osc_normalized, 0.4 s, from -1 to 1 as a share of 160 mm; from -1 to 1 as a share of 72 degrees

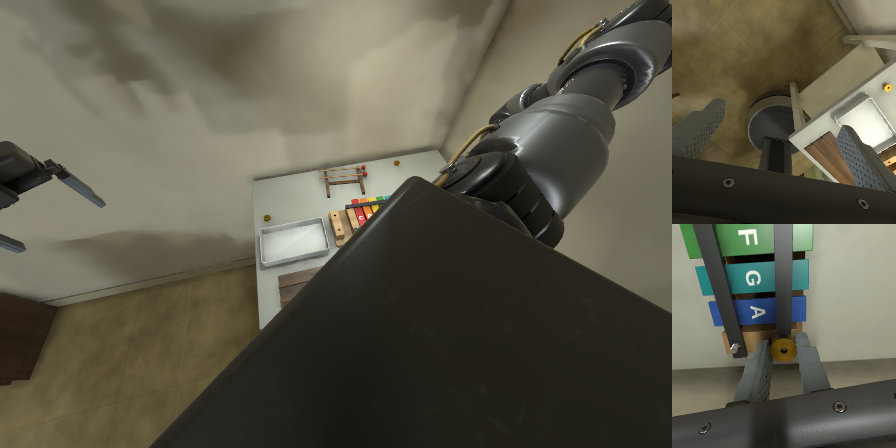R 106 -779 80, 0 0 -100, 90 -43 0, 24. L 589 102 373, 0 0 -100, 0 -100 0, 110. Base. Head -49 57. Camera 96 -52 690, 36 -41 -84, -75 -66 0

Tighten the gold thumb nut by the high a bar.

[0.000, 0.000, 0.000, 0.001, 0.000, -0.064, 0.66, 0.000, 0.000, 0.000, 0.000, 0.000, 0.000, -1.00, 0.000, 0.000, 0.000, 0.000, 0.000]
